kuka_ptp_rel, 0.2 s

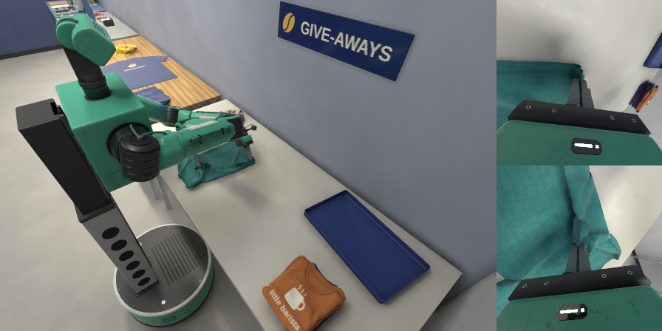R joints 75 -12 -116 87 -94 99 -51, 366 67 39, -4 -56 -83, -40 -75 53, 2. L joints 46 14 -57 74 72 -69 38, 621 -46 35, -4 -59 -81, -5 -80 59, 4. Torso joints 708. Base. Camera 3 -874 950, 43 59 -69, 80 -59 0

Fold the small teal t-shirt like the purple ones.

R: PTP_REL {A1 -0.06, A2 -0.08, A3 -0.05, A4 -0.22, A5 -0.03, A6 -0.03, A7 -0.13}
R: GRIP(1.7)
L: GRIP(2.3)
